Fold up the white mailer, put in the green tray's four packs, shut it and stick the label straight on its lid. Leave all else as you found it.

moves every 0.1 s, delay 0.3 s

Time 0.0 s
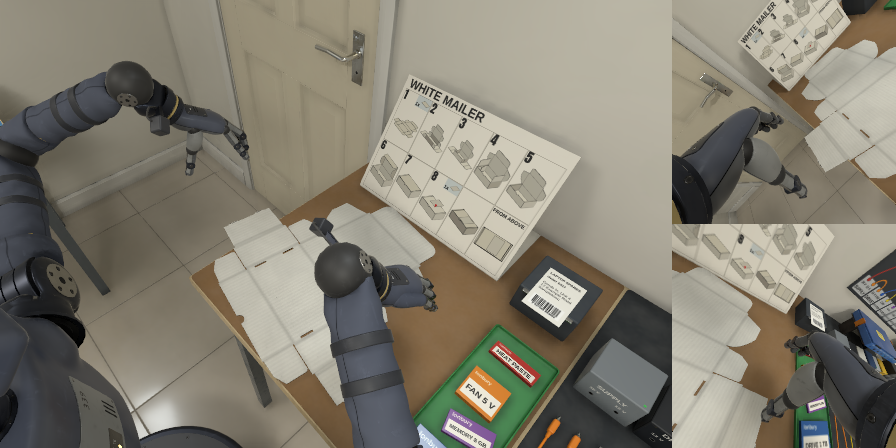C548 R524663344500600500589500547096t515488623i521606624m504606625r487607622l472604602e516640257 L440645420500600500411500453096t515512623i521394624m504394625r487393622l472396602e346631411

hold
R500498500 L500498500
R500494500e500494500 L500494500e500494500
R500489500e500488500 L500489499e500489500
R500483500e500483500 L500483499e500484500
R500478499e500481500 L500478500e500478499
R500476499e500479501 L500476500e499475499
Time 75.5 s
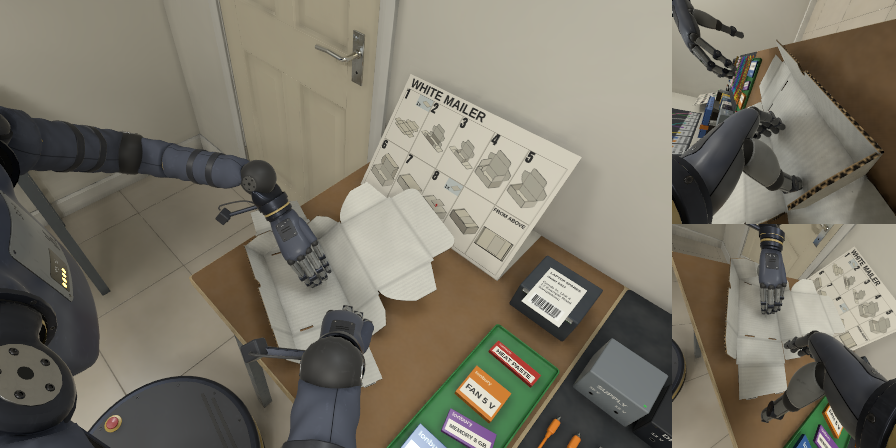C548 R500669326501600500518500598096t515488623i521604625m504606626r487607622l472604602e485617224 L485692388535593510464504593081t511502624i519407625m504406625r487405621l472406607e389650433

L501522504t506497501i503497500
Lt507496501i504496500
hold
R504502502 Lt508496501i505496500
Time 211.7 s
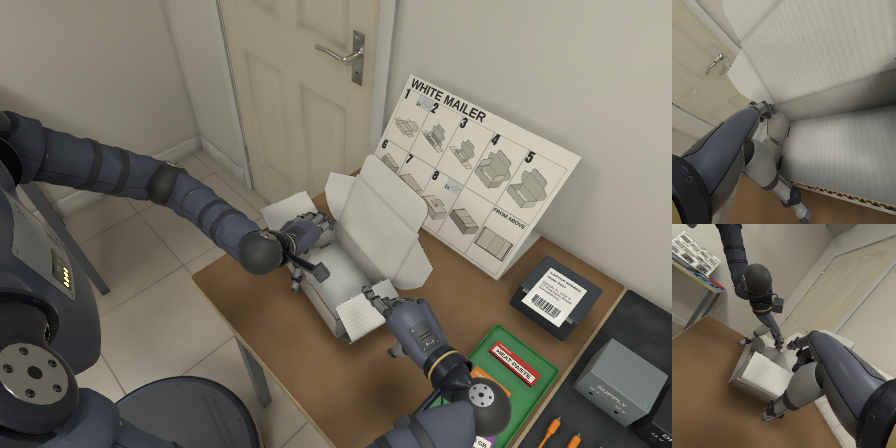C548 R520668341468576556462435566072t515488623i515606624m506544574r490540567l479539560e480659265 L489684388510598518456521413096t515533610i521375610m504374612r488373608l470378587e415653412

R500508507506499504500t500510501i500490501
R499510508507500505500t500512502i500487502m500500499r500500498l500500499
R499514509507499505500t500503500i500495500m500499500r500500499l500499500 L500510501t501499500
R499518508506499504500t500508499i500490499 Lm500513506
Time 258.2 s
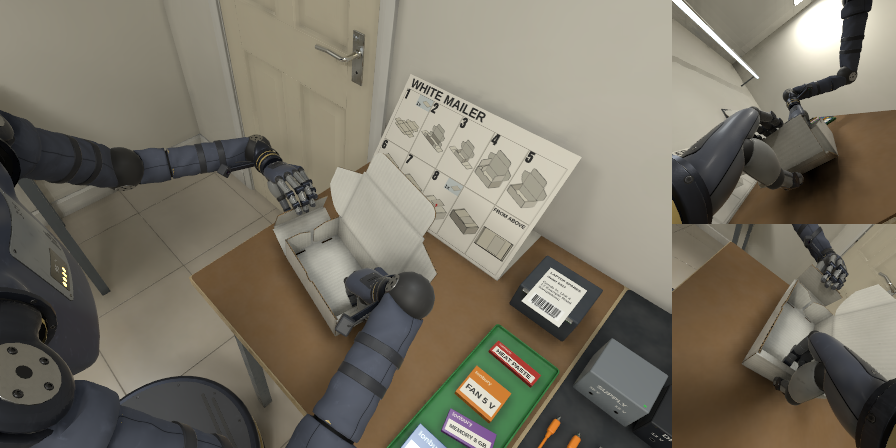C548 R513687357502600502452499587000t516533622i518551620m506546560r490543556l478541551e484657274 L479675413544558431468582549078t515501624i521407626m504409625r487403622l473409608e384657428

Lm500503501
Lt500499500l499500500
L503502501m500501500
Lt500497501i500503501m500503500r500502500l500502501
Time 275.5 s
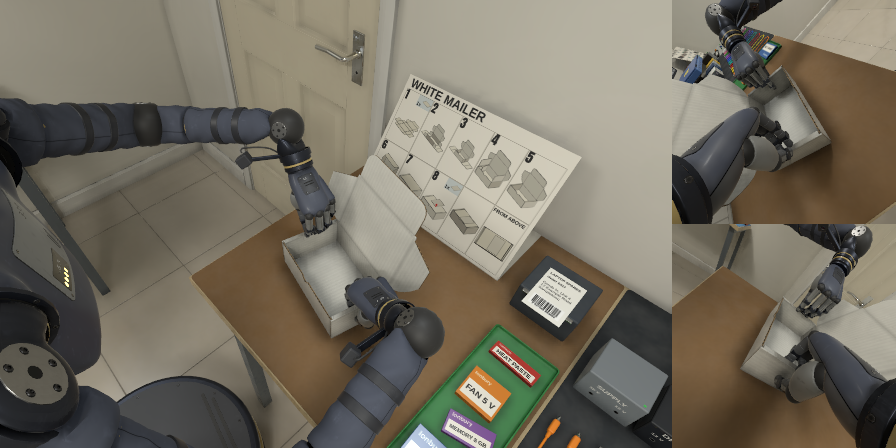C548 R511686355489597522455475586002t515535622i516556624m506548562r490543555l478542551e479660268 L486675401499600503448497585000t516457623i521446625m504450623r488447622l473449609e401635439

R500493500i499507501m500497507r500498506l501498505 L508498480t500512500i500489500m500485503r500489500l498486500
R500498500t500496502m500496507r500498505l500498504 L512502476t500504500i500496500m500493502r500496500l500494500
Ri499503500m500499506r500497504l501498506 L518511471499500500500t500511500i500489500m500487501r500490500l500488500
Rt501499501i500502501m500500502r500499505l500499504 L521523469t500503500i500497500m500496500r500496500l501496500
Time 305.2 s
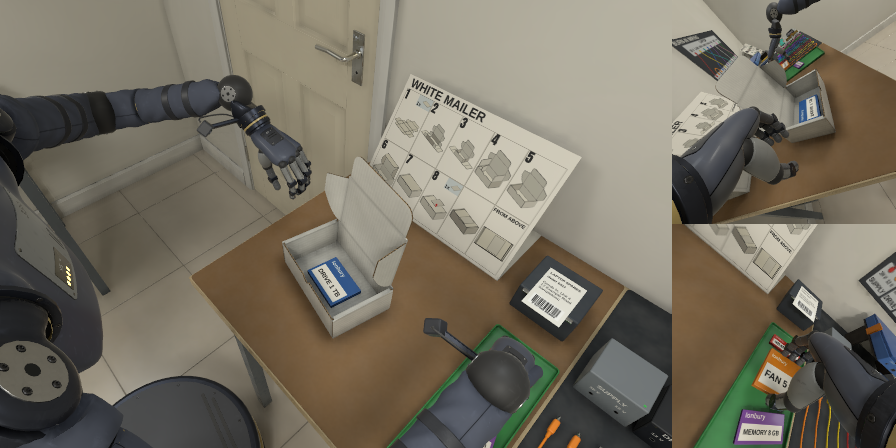C548 R562678321500600500573500568063t516506625i521584625m504584625r487584622l472580609e487647252 L474663419516598486426521564040t515481625i521426625m504426625r487425622l473423609e373635448

R451485513500506500500
R451486514500506501500
R451487515500506501500
R452489519499506501500
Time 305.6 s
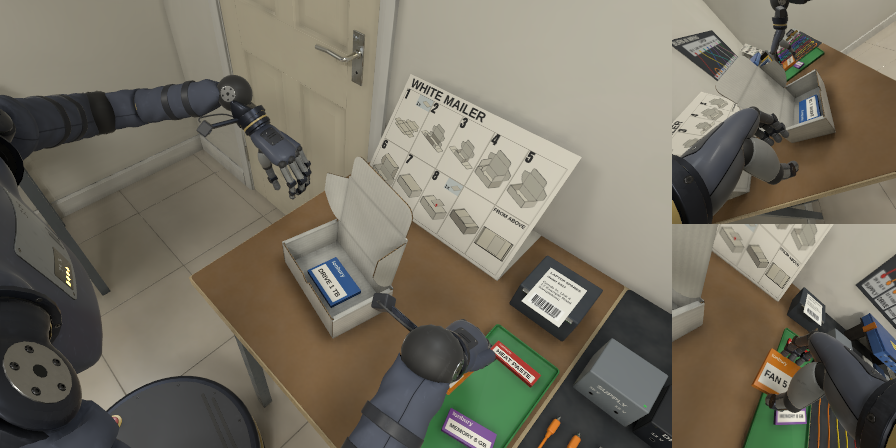C548 R545673326500600501578499562063t516506625i521584625m504584625r487584622l472580609e483649248 L474663419516598486426521564040t515481625i521426625m504426625r487425622l473423609e373635448

R453492524499505501500t498518499
R455496529500505501500
R457499532500504501500
R460500535500503500500
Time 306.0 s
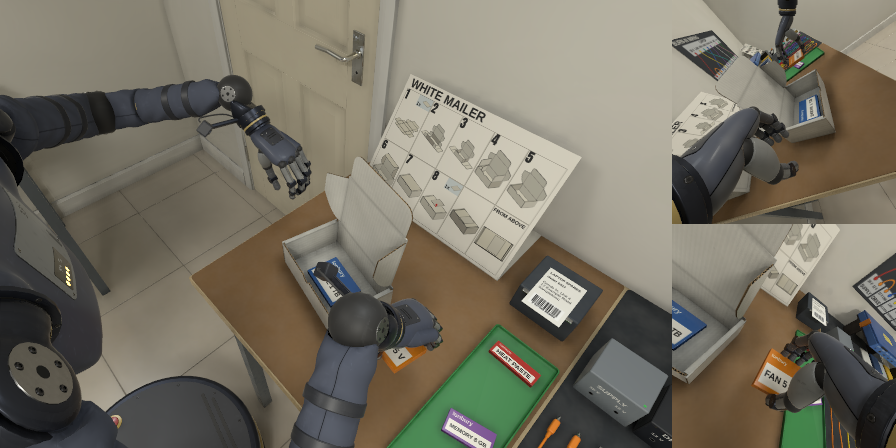C548 R524668333500600500583500555063t516506625i521584625m504584625r487584622l472580609e479653250 L474663419516598486426521564040t515481625i521426625m504426625r487425622l473423609e373635448

R463500538500503500500
R468500542
R474501545
R483503546
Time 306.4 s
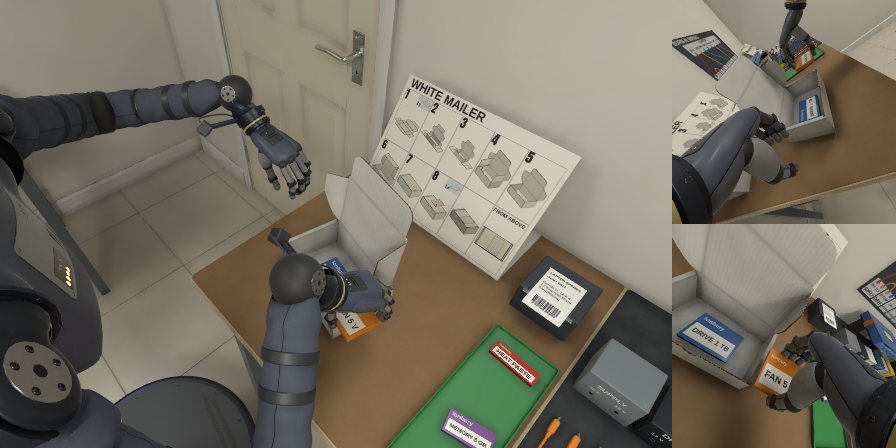C548 R505667349500600501587500550063t515506625i521584625m504584625r487584622l472580609e477661268 L474663419516598486426521564040t515481625i521426625m504426625r487425622l473423609e373634448

R492505545
R503508543
R510512538
R509521524e500498511
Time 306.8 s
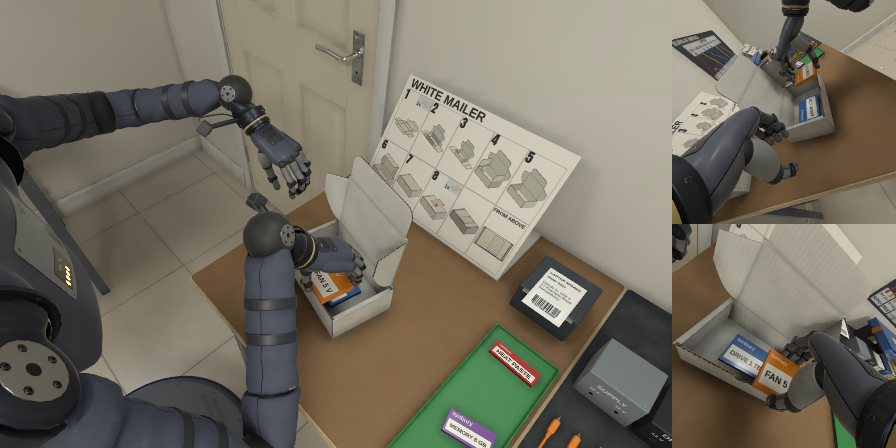C548 R497668369500600500587500549063t515506625i521584625m504584625r487584622l472580609e476663288 L474663420516598486426521564040t515481625i521426625m504426625r487425622l473423609e373634448

R504530510
R502534501
R500534499
R500528499
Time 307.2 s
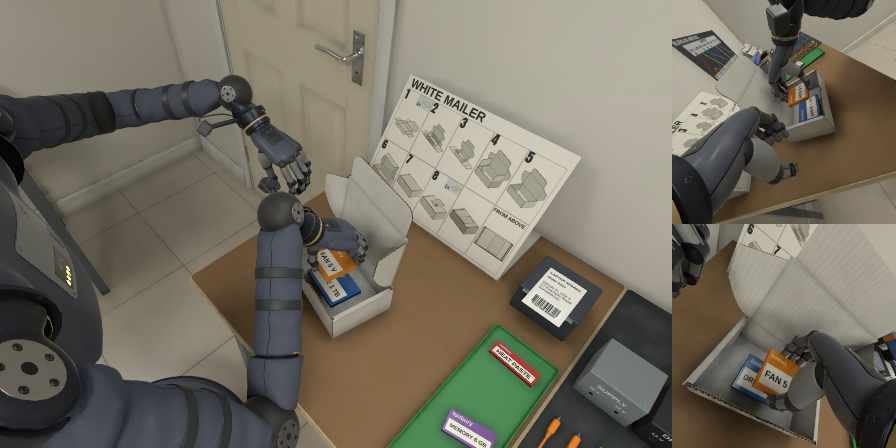C548 R500677380500600500587500549063t515506625i521584625m504584625r487584622l472580609e475662294 L474663420516598486426521564040t515481625i521426625m504426625r487425622l473423609e373635448

R500520499500500500500
R500510499
Rt500519499m501493499
hold
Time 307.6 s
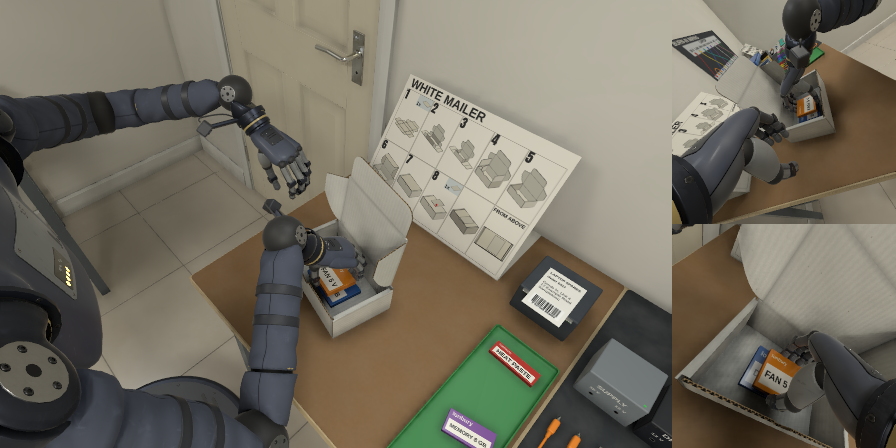C548 R500689380500600500587500549063t515506625i521584625m504584625r487584622l472580609e472665290 L474663419516598486426521564040t515481625i521426625m504426625r487425622l473423609e373635448

hold
Rt500514500i500493500m500495500r500498500
Rt500505500i500498500m500498500r500499500
Rt500499500i500501500m500501500r500501500l500501500
Rt500498500i500502500m500502500r500502500l500503500
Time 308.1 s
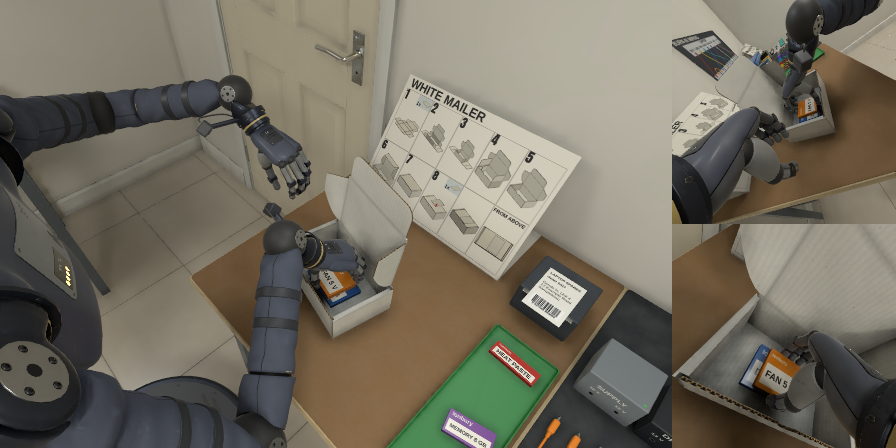C548 R500689380500600501587500549064t515505625i521584625m504584626r487584622l472580609e472665290 L474663419516598486426521564040t515481625i521426625m504426625r487425622l473423609e373635448

R500501500t500497500i500503500m500503500r500504500l500504500
Rt500496500i500504500m500504500r500505500l500504500
Rt500497500i500505500m500507500r500506500l500511498
Rt501500500i500504500m500505500
Rt500501500m500502500
Rt500501500
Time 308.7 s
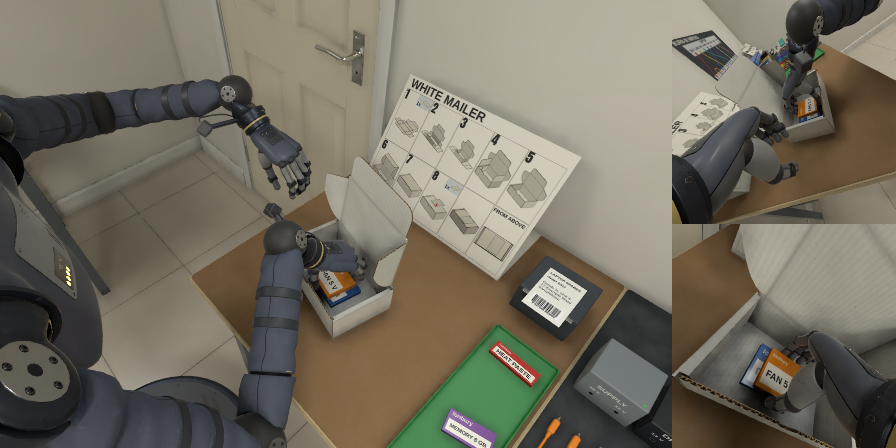C548 R500690380500600500587500549071t515502625i521588625m504588625r487588622l472584609e472666290 L474663419516598486426521564040t515481625i521426625m504426625r487425622l473423609e373635448

R500499500
R500493500
R500484500
R499471500
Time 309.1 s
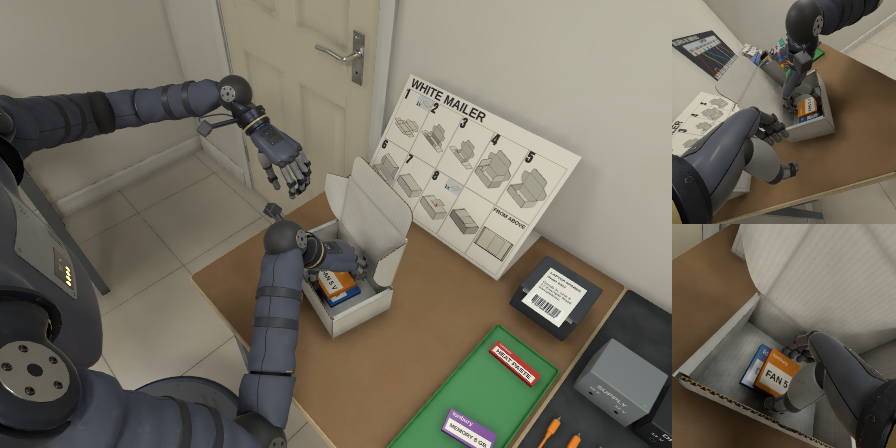C548 R500689380500600500587500549075t515501625i521591625m504592626r487592622l472594607e472665290 L474663419516598486426521564040t515481625i521426625m504426625r487425622l473423609e373635448

R498462497
R494462486
R491470472e508496487
R494481459
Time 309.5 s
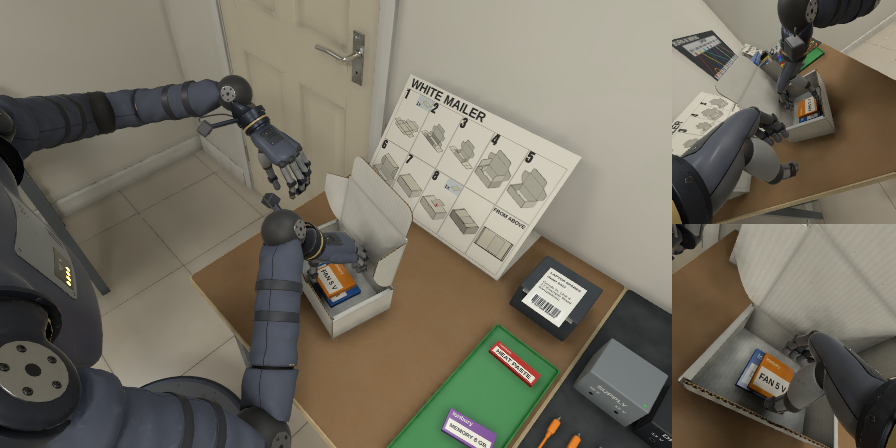C548 R500678379500600501587500549075t515502625i521591625m504592626r487592622l472594607e474663293 L474663419516598486426521564040t515481625i521426625m504426625r487425622l473423609e373635448

R500490451
R511497450
R521500452
R526501454499498500500
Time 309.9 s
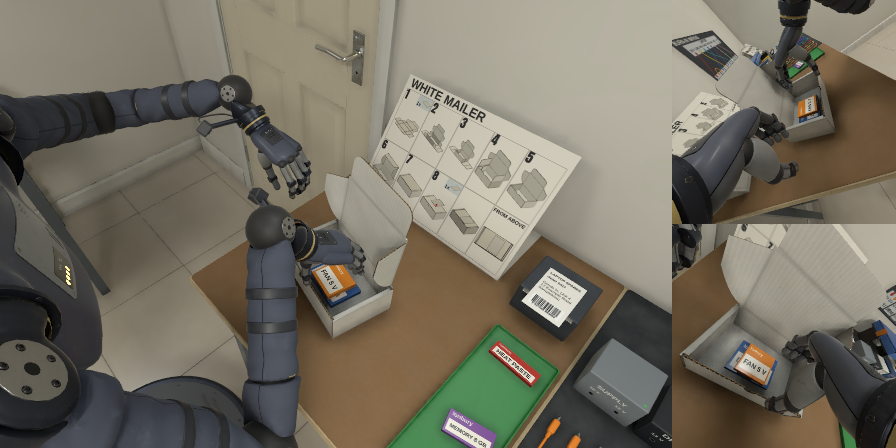C548 R498669367500600501587500549075t515502625i521591625m504592626r487592622l472594607e476663287 L474663420516598486426521564040t515481625i521426625m504426625r487425622l473423609e373634448

R528501454499495500500
R529501455500492500500
R530502456500490500500t500502500i500499500m500498500r500498500l500499501e500476444
R534503460500489500500t500504500i500498500m500499500
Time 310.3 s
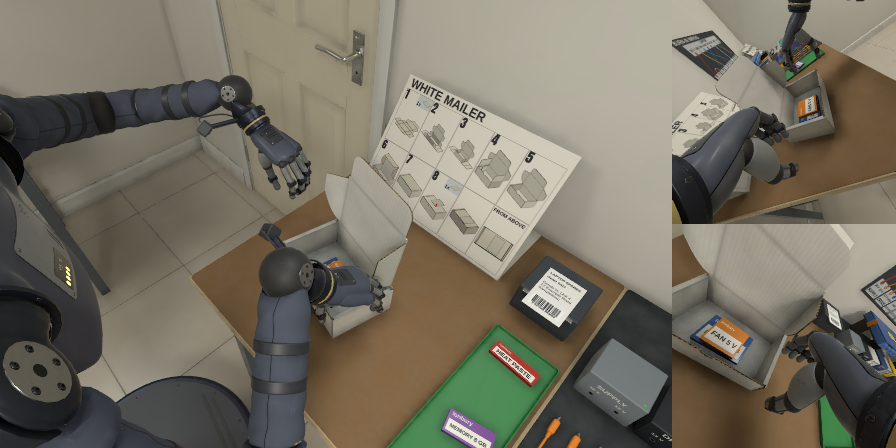C548 R508669344500600500585500552075t515502625i521591625m504592626r487592622l472594607e477660261 L474663420516598486426521564040t515481625i521426625m504426625r487425622l473423609e373635448

R539505464500489500500t500502500i500497500m500497500r500497500l500496502
R541507468500489500500t500503500i500498500m500499500r500497500
R543509471500490500500t500508500i500496500m500497499r500496500l501496501
R544510472500490500500t500501500i500499500m500499500
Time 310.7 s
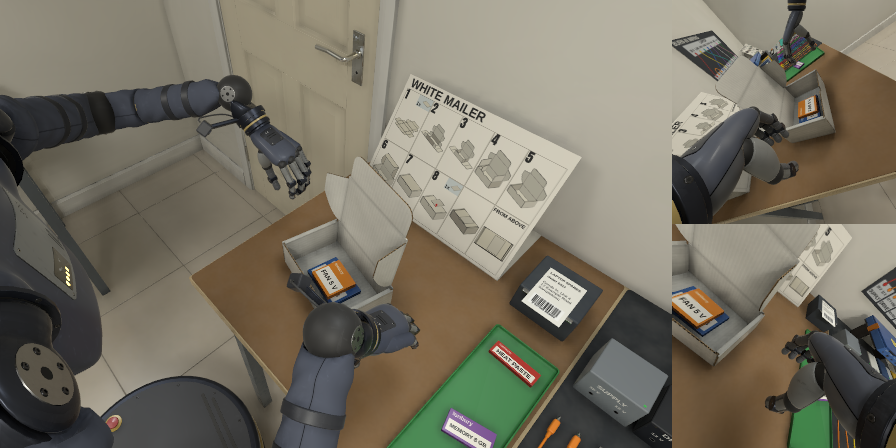C548 R522671327500600500576500565071t515504625i521590625m504590626r487590622l472592608e476650240 L474663419516598486426521564040t515481625i521426625m504426625r487425622l473423609e373635448

R544510472500489500500t500505500i500496500m500497500r500495500l500496500
R544509471501489499500t500502500m500497500r500497500
R543508472501490499500t500504500i500495500m500495500r500496500l500497500
R536508476500491500500i500496500m500495500
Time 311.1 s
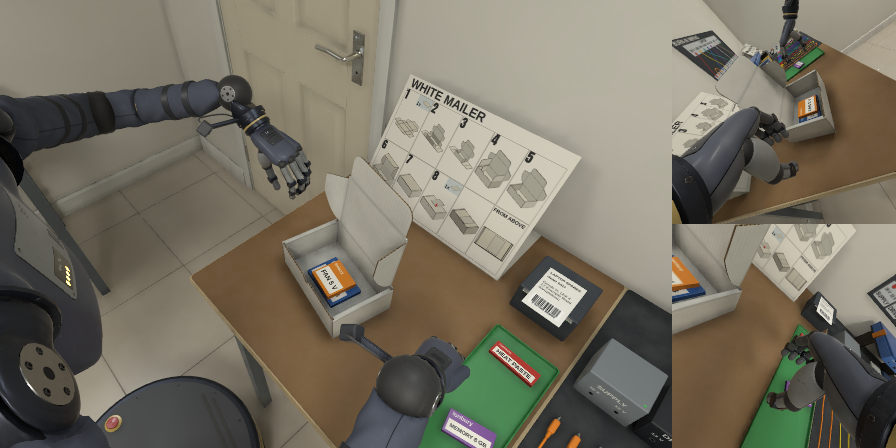C548 R540675314499600500564501576064t515508625i521587625m504588625r487586622l473587609e478642234 L474663419516598486426521564040t515481625i521426625m504426625r487425622l473423609e373635448

R526506483500493500500t500504500i500498500m500499500l500499500
R514504491t500501500i500499500m500498500
Rt500505500i500497500
Rt500499500i500499500
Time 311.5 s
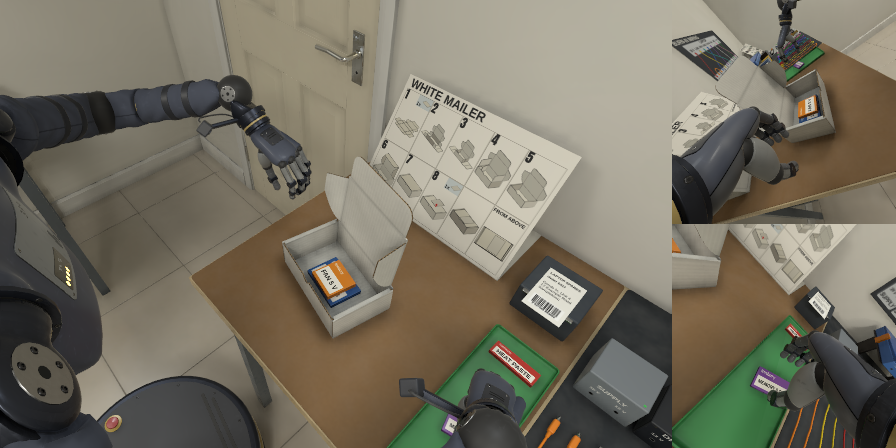C548 R554678305499600501555500584056t515512625i521582625m504583625r487582622l473584609e481639235 L474663419516598486426521564040t515481625i521426625m504426625r487425622l473423609e373634448

hold
R500501500i500501500
R500508500499500499500
R499516500
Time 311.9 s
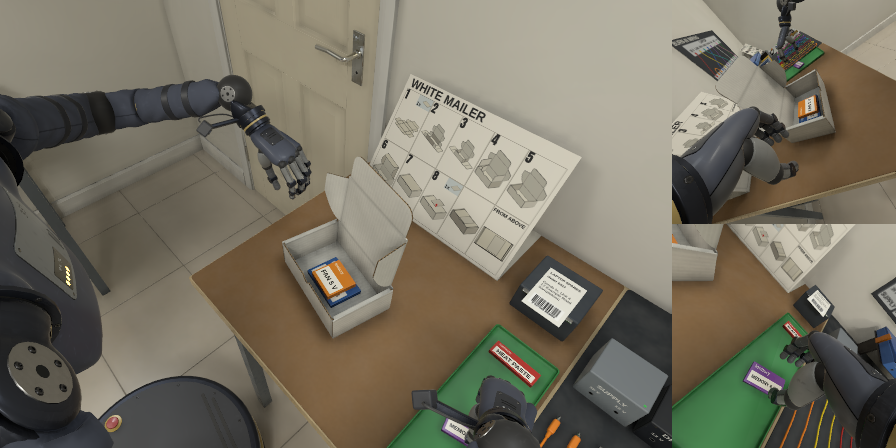C548 R557678304499600501553500585052t515513625i521580625m504582625r487582622l472584609e483639236 L474663419516598486426521564040t515481625i521426625m504426625r487425622l473423609e373634448

R499523500
R499526499
R499524499
R500519499
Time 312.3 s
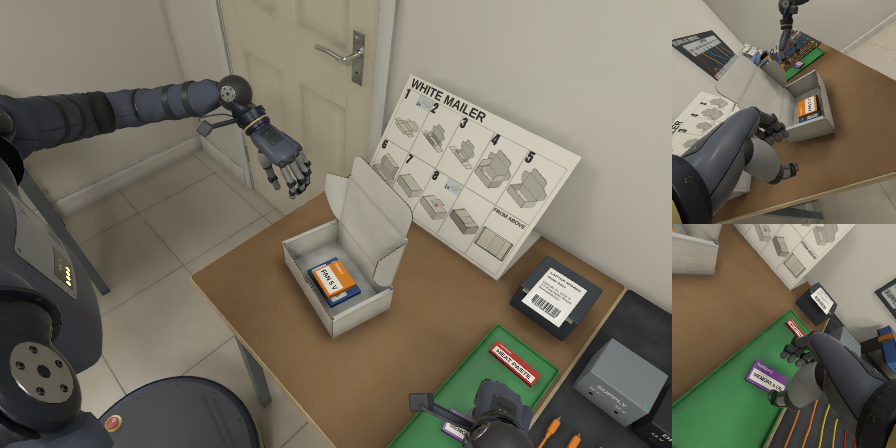C548 R557683304500600500553500585054t515512625i521581625m504582625r487582622l472584609e482640236 L474663419516598486426521564040t515481625i521426625m504426625r487425622l473423609e373635448

R500511500
hold
Ri500501500
Rt500504500i500496500m500496500r500496500l500496500
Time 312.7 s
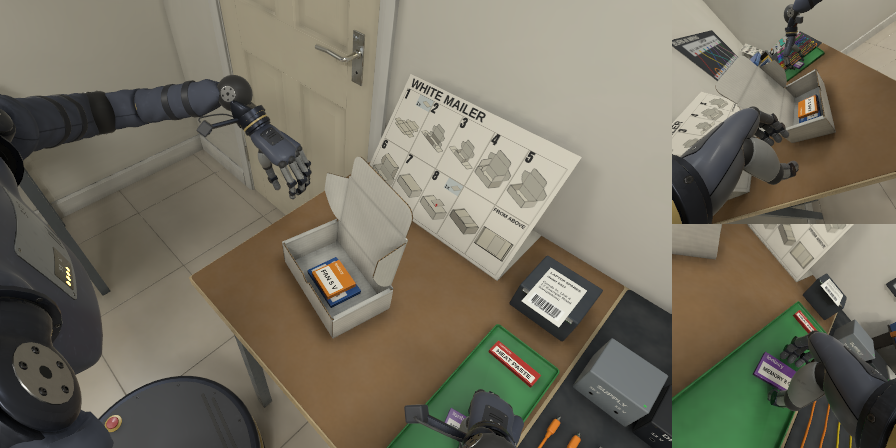C548 R557692303500600500553500585054t515512625i521581625m504581625r487582622l472584609e480644238 L474663419516598486426521564040t515481625i521426625m504426625r487425622l473423609e373634448

Rt500505500i500495500m500495500r500495500l500495500
Rm500495500r500495500
Rt500505500i500495500m500495500r500495500l500495500
R500501500t500505500i500495500m500495500r500495500l500495500
R500496500i500495500m500495500r500494500l500495500
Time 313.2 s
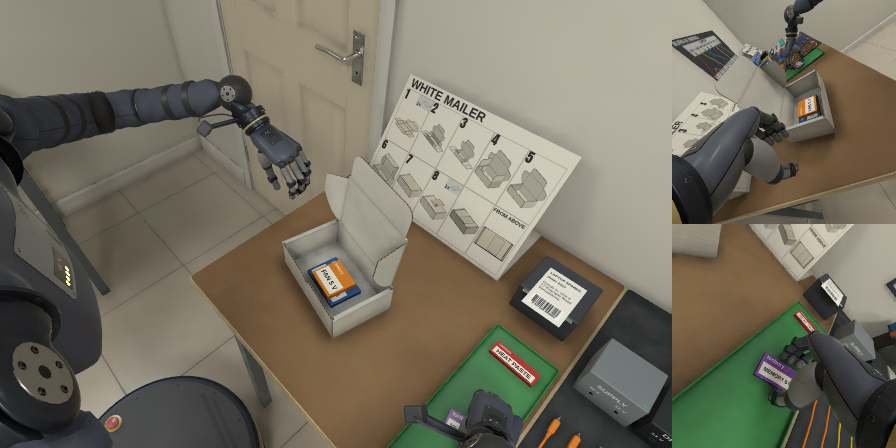C548 R557692303500600500553500585049t515514625i521578625m504577625r487578622l472580609e480644238 L474663419516598486426521564040t515481625i521426625m504426625r487425622l473423609e373635448

R500488500t500505500i500495500m500495500r500494500l500495500
R500471500t501500500i500495500m499500500r500494500l500495500
R500459500t501504500i500498500m500499500l500495500
R500469500t501511498i500496499m500498499r500498500
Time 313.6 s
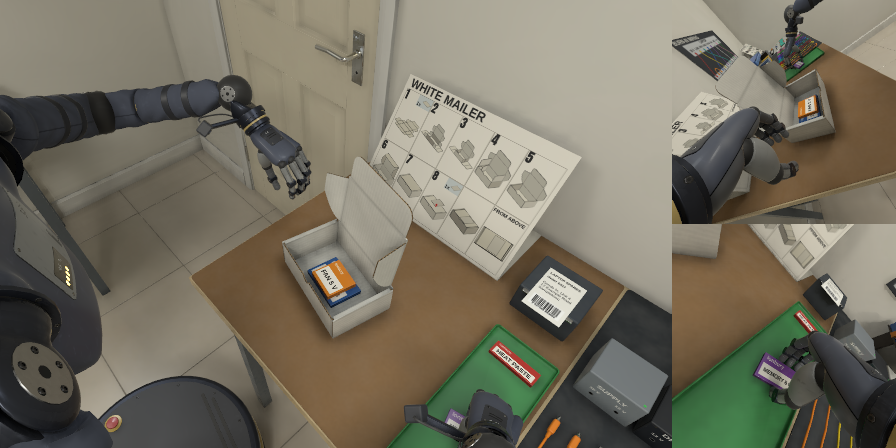C548 R556691303500600500553500585040t515517625i521573625m504573625r487572622l472575609e480644238 L474663419516598486426521564040t515481625i521426625m504426625r487425622l473423609e373635448

R500488500t501518496i500493498m501496498r500499500
Rt501519496i500491498m500495499
Rt500518496i500489497m500493498r500498500l500498500
Rr500496499
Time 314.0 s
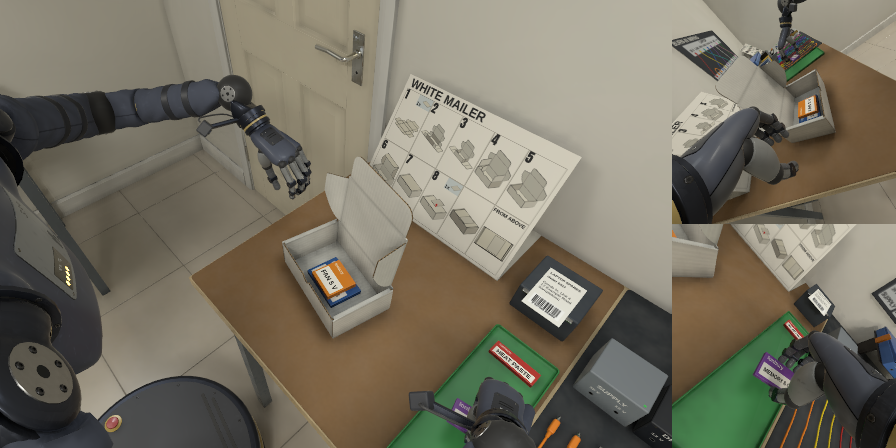C548 R556678303500600500553500585038t515519625i521572626m504572625r487567622l472569609e482639235 L474663419516598486426521564040t515481625i521426625m504426625r487425622l473423609e373635448

hold
R494498504500501500500i499489498r501496499
R486496511500504500500
R475492519499507500500
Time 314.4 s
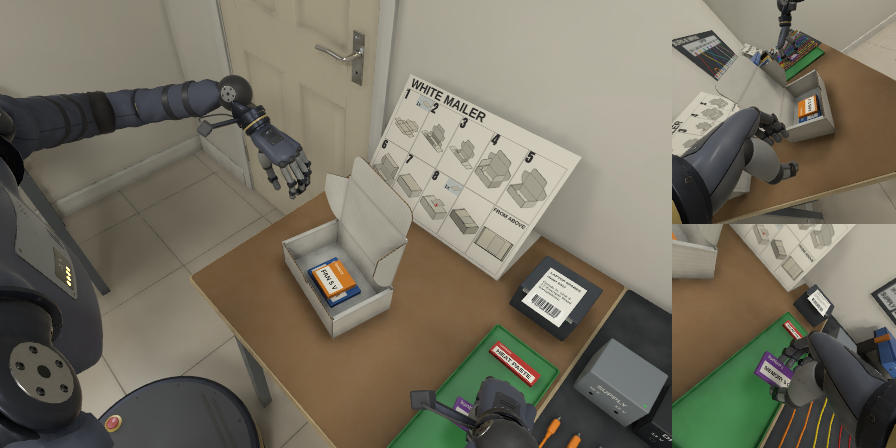C548 R557678303500600500553500585036t515520624i521571625m504571625r487567622l472567609e482639235 L474663419516598486426521564040t515481625i521426625m504426625r487425622l473423609e373634448

R466487527500510500500
R460485531500512500500e493510502
R458485532500512500500
R458486532500512500500
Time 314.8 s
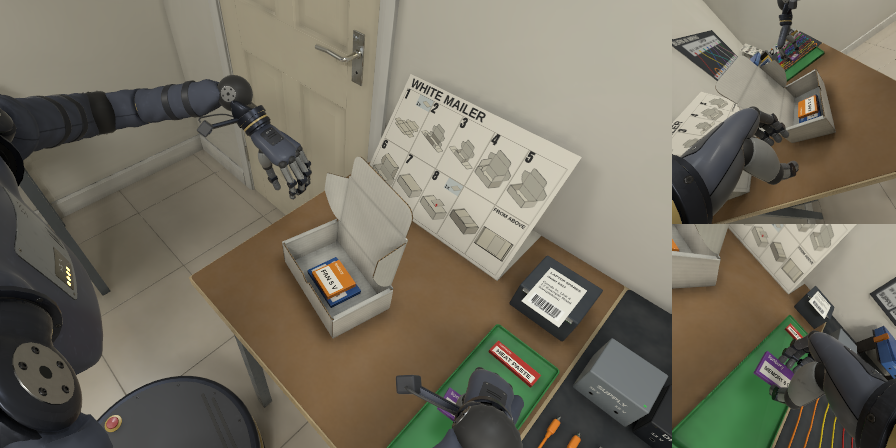C548 R551677308500600499558500581036t515520624i521571625m504571625r488566622l472567609e481639234 L474663419516598486426521564040t515481625i521426625m504426625r487425622l473423609e373635448

R459486533500512500500
R460489535500512500500
R460493537500511501500
R461496539500510501500
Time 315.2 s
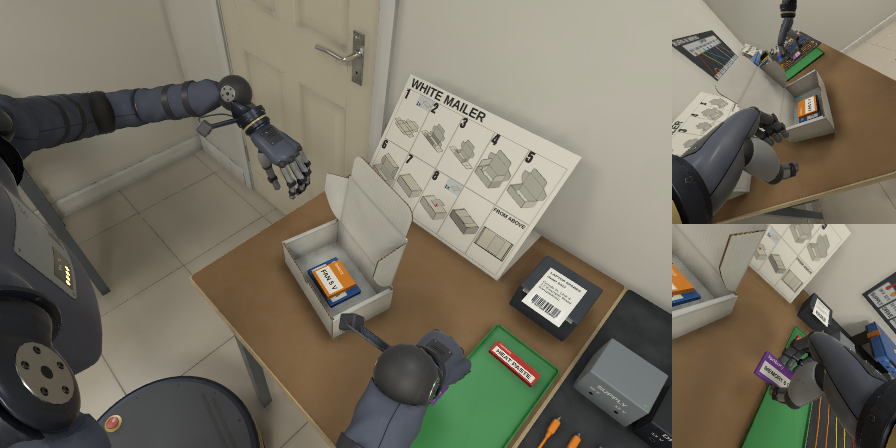C548 R532670323501600499573500568036t515520624i521571625m504571625r488566622l472567609e479646239 L474663419516598486426521564040t515481625i521426625m504426625r487425622l473423609e373634448

R462499540500510500500
R464500542500508500500
R466500544500505500500
R470500546
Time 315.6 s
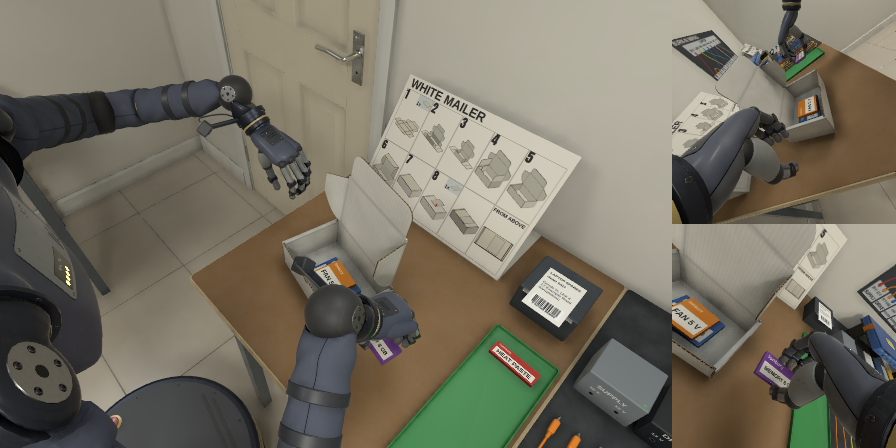C548 R515667339500600500583500556036t515520624i521571625m504571625r488566622l472567609e480655256 L474663419516598486426521564040t515481625i521426625m504426625r487425622l473423609e373634448

R474501547
R482503547t499518496m501495499r500497499
R493506547
R502513541
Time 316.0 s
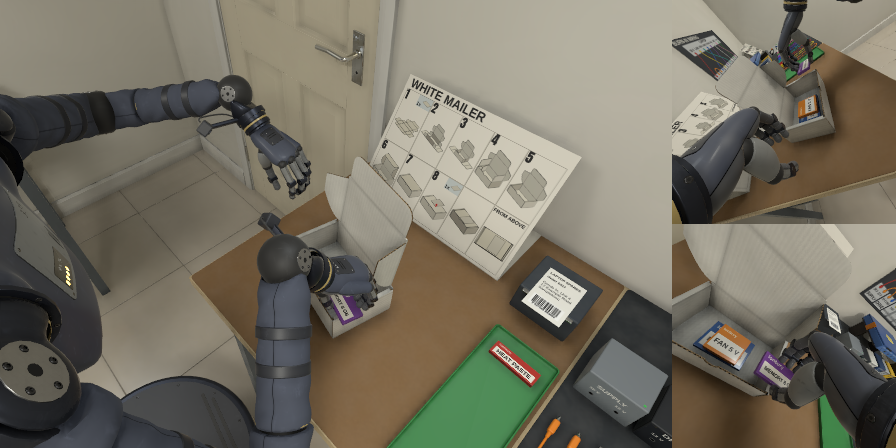C548 R503667355501600500587500550036t515520624i521571625m504570625r488566622l472567609e480660273 L474663419516598486426521564040t515481625i521426625m504426625r487425622l473423609e373634448

R506520531i500488498m500495499
R506527518t500510498m500485495r500499500l500498500
R503533507
R500533500t500511498m501484495r500499500l500498500e493507489
